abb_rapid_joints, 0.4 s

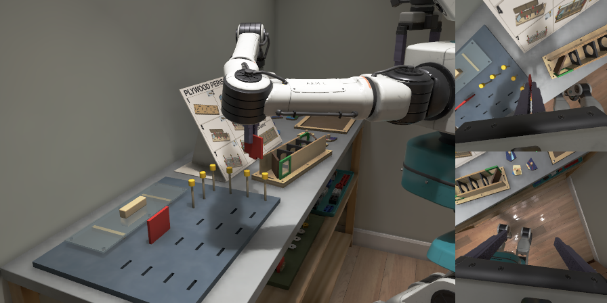R joints 112 40 -68 111 -59 115 -98, 336 -163 295, 0 0 -100, 0 -100 0, 128. L joints 96 74 -78 110 -82 107 43, 395 375 160, 0 0 -100, 10 -99 0, 5. Torso joints 250. Base. Camera -464 907 483, 83 -45 -34, -48 -88 -2
T_ROB_R: MoveAbsJ [112.1,39.6,-68.3,110.5,-58.7,115.3,-98.5], vmax, fine, tool0;
T_ROB_R: g_MoveTo 128.0;
T_ROB_L: MoveAbsJ [96.3,73.5,-77.7,109.8,-82.1,106.7,43.4], vmax, fine, tool0;
T_ROB_L: g_MoveTo 4.9;
Set_torso [250.5];
Set_base [0.0,0.0,0.0];

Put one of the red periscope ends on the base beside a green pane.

T_ROB_L: MoveAbsJ [95.2,61.9,-78.1,106.7,-82.9,104.9,66.4], vmax, fine, tool0;
T_ROB_L: g_MoveTo 0.0;
Set_base [0.1,0.1,0.0];
